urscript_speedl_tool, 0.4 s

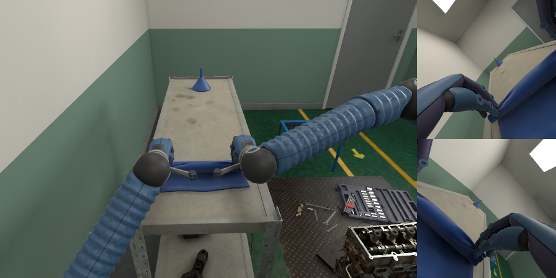R 94 508 703, -3 85 53, -5 -53 85, 3, tips 15 28 145, 23 46 143, 6 46 144, -10 42 138. L -130 508 686, -4 85 53, 5 53 -84, 0, tips 15 -29 144, 23 -41 142, 6 -45 143, -10 -42 138. Camera 1616, 0 52 86, 100 0 0

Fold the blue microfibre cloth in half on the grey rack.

speedl(in_tool([0.001, -0.006, 0.002, 0.00, 0.00, 0.00]), a=5) # right
rq_move(255) # right
set_thumb([0.000, 0.000, 0.000]) # right
set_index([0.000, 0.000, 0.000]) # right
set_middle([0.000, 0.000, 0.000]) # right
set_ring([0.000, 0.000, 0.000]) # right
speedl(in_tool([0.000, 0.008, 0.003, 0.00, 0.00, 0.00]), a=5) # left
rq_move(255) # left
set_thumb([0.000, 0.000, 0.000]) # left
set_index([0.000, 0.000, 0.000]) # left
set_middle([0.000, 0.000, 0.000]) # left
set_ring([0.000, 0.000, 0.000]) # left
